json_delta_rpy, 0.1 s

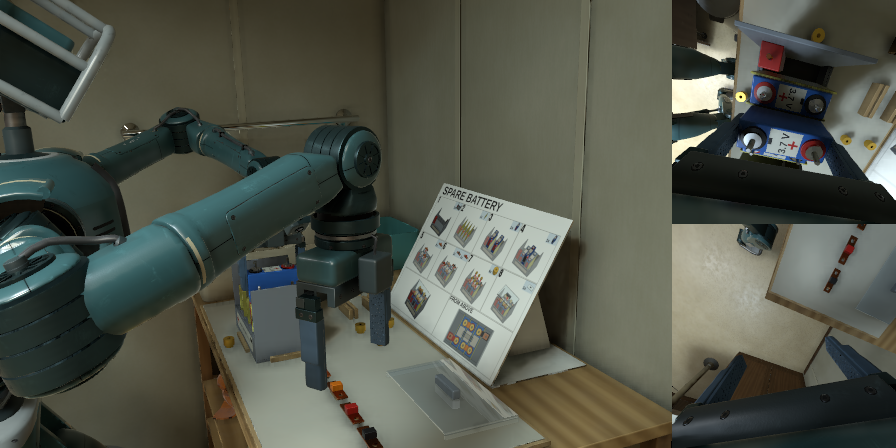R 366 -430 1002, -1 0 -100, 82 58 -1, 110. L 415 123 909, -2 0 -100, 100 0 -2, 100. Base. Camera 158 -999 1289, 32 92 -23, 94 -34 -5

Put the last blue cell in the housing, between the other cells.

{"left": {"grip": 0.82}}
